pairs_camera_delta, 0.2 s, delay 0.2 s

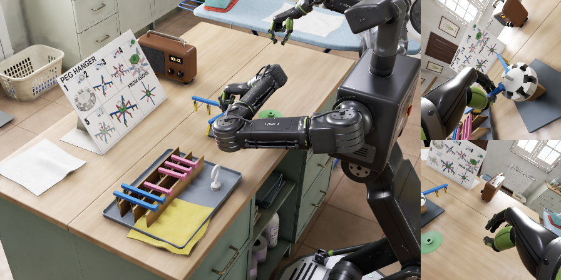R 264 -380 2079, -13 91 40, -92 -26 29, 15, tips 15 31 125, 24 62 125, 6 62 125, -10 41 66, -21 39 59. L 64 -100 1862, -34 81 47, 78 52 -33, 6, tips 14 -38 123, 22 -59 125, 5 -59 124, -10 -43 56, -22 -42 51. Base. Camera 1162, 0 -80 -60

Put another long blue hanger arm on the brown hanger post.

R: position x=+0 y=+0 z=+0 rotation rx=+0.1 ry=+0.0 rz=+0.0 grip=+1 thumb thumb_x=+0 thumb_y=+0 thumb_z=+0 index index_x=+0 index_y=+0 index_z=+0 middle middle_x=+0 middle_y=+0 middle_z=+0 ring ring_x=+0 ring_y=+0 ring_z=+0 little little_x=+0 little_y=+0 little_z=+0 | L: position x=+1 y=+2 z=+1 rotation rx=-0.2 ry=-1.1 rz=-1.5 grip=-6 thumb thumb_x=+2 thumb_y=-22 thumb_z=-9 index index_x=-1 index_y=+12 index_z=-5 middle middle_x=+0 middle_y=+11 middle_z=-5 ring ring_x=+0 ring_y=+0 ring_z=+0 little little_x=+0 little_y=+0 little_z=+0 | base forward=+0 left=+0 turn_left=+0.0
